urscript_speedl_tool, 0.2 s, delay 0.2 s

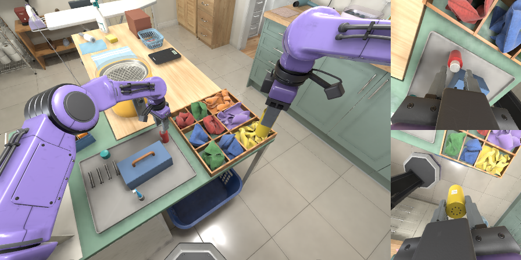R 200 352 322, 0 100 0, 46 0 89, 38. L -150 615 508, 0 100 0, 78 0 -63, 38. Base. Head 0 52. Camera 742, 0 79 62, 100 0 0

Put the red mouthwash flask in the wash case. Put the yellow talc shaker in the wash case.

speedl(in_tool([0.000, 0.000, 0.000, 0.00, 0.00, 0.00]), a=5) # right
rq_move(254) # right
speedl(in_tool([0.000, 0.001, 0.025, 0.00, 0.00, 0.00]), a=5) # left
rq_move(152) # left
set_base([0.000, 0.000, 0.00])
set_head([0.00, 0.00])
